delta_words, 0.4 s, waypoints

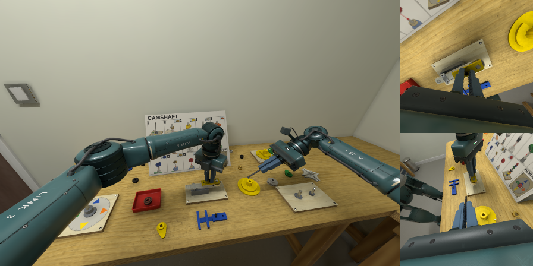R 237 347 382, -81 58 -13, -15 1 99, 4. L 40 411 392, 0 100 -1, 86 0 -52, 12. Base. Camera 1311, 0 46 89, 100 0 0

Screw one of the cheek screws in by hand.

R close 4 L right 0 close 5 B500500500
